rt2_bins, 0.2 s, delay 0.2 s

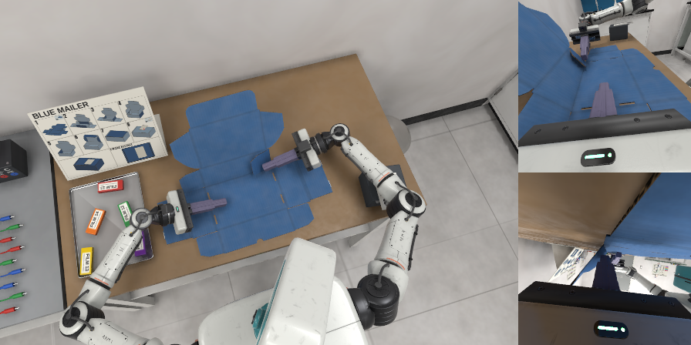R 532 -141 38, 0 95 -31, -100 0 0, 0. L 465 34 18, 1 -94 -34, -100 -1 -1, 0. Base. Camera 97 40 1181, 35 -12 -93, -31 -95 1

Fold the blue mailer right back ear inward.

0 128 128 128 128 128 128 255 128 128 128 128 128 128 254 128 128 128
